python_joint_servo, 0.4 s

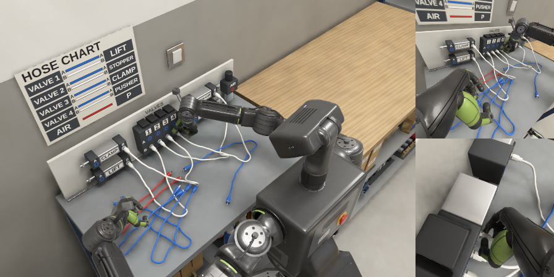R joints 79 1 -65 45 48 -88 141, 683 -25 59, 39 51 -77, 2 -84 -54, 2, tips 15 34 106, 18 57 110, 6 45 62, -10 43 56, -22 42 50. L joints 108 100 -97 110 131 -64 4, 362 341 182, -17 -65 -74, -97 26 -1, 14, tips 17 -26 107, 17 -68 108, 7 -44 74, -10 -41 66, -21 -39 60. Torso joints 377. Base. Camera -284 616 1147, 55 -46 -70, -67 -74 -4
right.servo_j([1.383, 0.020, -1.142, 0.791, 0.841, -1.531, 2.465])
right.gripper.move(0.002)
right.move_thumb(0.015, 0.034, 0.106)
right.move_index(0.018, 0.057, 0.110)
right.move_middle(0.006, 0.045, 0.062)
right.move_ring(-0.010, 0.043, 0.056)
right.move_little(-0.022, 0.042, 0.050)
left.servo_j([1.887, 1.739, -1.699, 1.916, 2.287, -1.115, 0.072])
left.gripper.move(0.014)
left.move_thumb(0.017, -0.026, 0.107)
left.move_index(0.017, -0.068, 0.108)
left.move_middle(0.007, -0.044, 0.074)
left.move_ring(-0.010, -0.041, 0.066)
left.move_little(-0.021, -0.039, 0.060)
torso.move(0.377)
base.move(0.000, 0.000, 0.000)

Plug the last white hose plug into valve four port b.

right.servo_j([1.357, 0.056, -1.151, 0.891, 0.810, -1.535, 2.539])
right.gripper.move(0.000)
right.move_thumb(0.019, 0.051, 0.096)
right.move_index(0.023, 0.038, 0.096)
right.move_middle(0.006, 0.044, 0.063)
right.move_ring(-0.011, 0.043, 0.055)
right.move_little(-0.021, 0.041, 0.051)
left.servo_j([1.888, 1.743, -1.697, 1.920, 2.286, -1.116, 0.074])
left.gripper.move(0.015)
